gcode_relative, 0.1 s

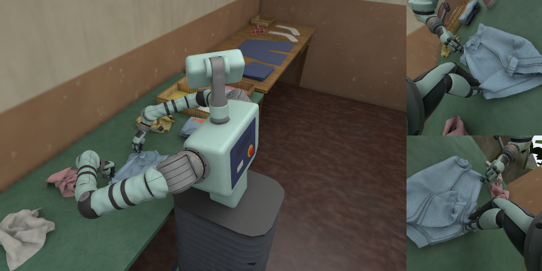R 529 -115 35, 4 0 -100, 18 98 1, 0, tips 13 33 106, 18 45 106, 3 42 107. L 525 102 36, 5 0 -100, -9 100 0, 0, tips 12 -34 105, 18 -43 106, 4 -42 106. Base. Camera -297 767 1016, 37 -71 -60, -88 -47 2

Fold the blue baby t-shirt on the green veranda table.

T1 G91 G1 X-0.9 Y-0.6 Z3.8 A0.1 B-0.3 C0.1 S0.0
T2 G91 G1 X-0.5 Y-0.6 Z3.8 A-0.2 B-0.6 C0.0 S0.0
